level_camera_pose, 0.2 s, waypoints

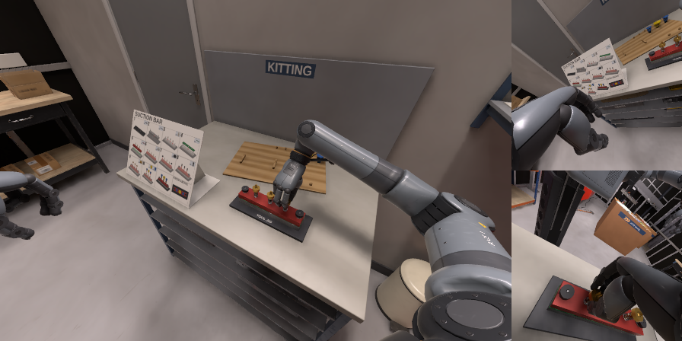R 105 459 415, 0 100 0, -71 0 -71, 19, tips 16 29 123, 25 65 125, 6 65 124, -13 40 64. L -404 283 210, 0 100 0, 0 0 -100, 32, tips 17 -22 124, 26 -71 124, 6 -71 124, -13 -40 67. Base. Head -17 38. Camera 1412, 0 62 78, 100 0 0
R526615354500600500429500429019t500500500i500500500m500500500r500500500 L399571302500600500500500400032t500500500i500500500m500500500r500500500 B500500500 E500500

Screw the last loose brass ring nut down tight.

R526615354500600500405500467004t503519494i499490497m500492497r500500497 Lr500500499
